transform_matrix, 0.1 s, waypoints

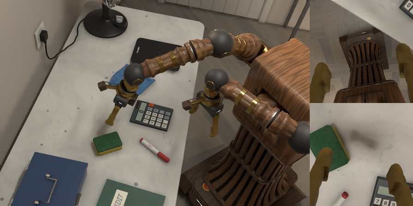R 635 -295 848, 24 -15 -96, -77 -63 -10, 85. L 425 -62 920, 0 0 -100, 0 -100 0, 100. Camera 1096 444 1965, -42 -48 -77, -82 56 10
right matrix: 0.587 -0.772 0.244 0.635 -0.763 -0.628 -0.154 -0.295 0.273 -0.096 -0.957 0.848; gripper: 0.085
left matrix: 1.000 0.000 -0.001 0.425 0.000 -1.000 0.003 -0.062 -0.001 -0.003 -1.000 0.920; gripper: 0.100

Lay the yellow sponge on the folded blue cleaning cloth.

right matrix: 0.757 -0.583 0.296 0.646 -0.573 -0.809 -0.129 -0.274 0.315 -0.071 -0.947 0.847
left matrix: 1.000 0.000 0.000 0.425 0.000 -1.000 0.002 -0.063 0.000 -0.002 -1.000 0.920
